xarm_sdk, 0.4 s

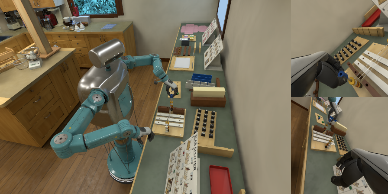R 358 -309 1074, 0 0 -100, 71 70 0, 33, tips 15 23 124, 22 70 125, 4 71 125. L 449 165 1047, 1 -4 -100, -100 9 -1, 13, tips 16 -30 124, 21 -59 126, 4 -57 125. Base. Camera 581 -870 1893, -25 73 -63, 96 25 -9
right.set_servo_cartesian([358.3, -309.5, 1074.4, 179.7, 0.0, 134.7])
right.set_gripper_position(290)
right.move_thumb(14.9, 22.8, 124.3)
right.move_index(21.5, 70.4, 125.1)
right.move_middle(4.1, 70.8, 125.1)
left.set_servo_cartesian([449.3, 165.4, 1047.2, -179.2, -2.4, -95.2])
left.set_gripper_position(116)
left.move_thumb(15.6, -30.0, 124.2)
left.move_index(21.1, -59.1, 125.6)
left.move_middle(4.3, -56.9, 125.0)
base.move(0.0, 0.0, 0.0)

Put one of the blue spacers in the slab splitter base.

right.set_servo_cartesian([358.0, -309.4, 1074.2, 179.7, 0.0, 134.7])
right.set_gripper_position(288)
right.move_thumb(14.7, 23.0, 123.9)
right.move_index(21.6, 69.6, 125.6)
right.move_middle(3.9, 70.7, 124.7)
left.set_servo_cartesian([449.3, 165.4, 1042.2, -179.2, -2.4, -95.2])
left.set_gripper_position(2)
left.move_thumb(18.5, -46.9, 119.1)
left.move_index(20.3, -47.8, 121.7)
left.move_middle(4.6, -53.6, 123.3)
